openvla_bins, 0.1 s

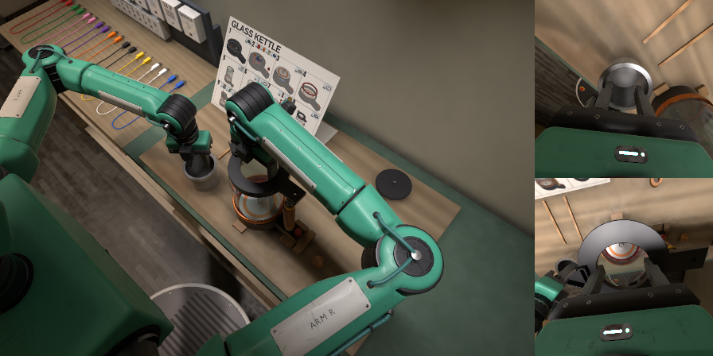R -19 -27 814, 6 51 86, 73 56 -38, 73. L -200 -45 983, 6 51 86, 99 4 -10, 40. Base. Camera 916, -6 -51 -86

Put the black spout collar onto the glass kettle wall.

126 129 130 128 128 128 185 128 128 128 128 128 128 94 128 128 128
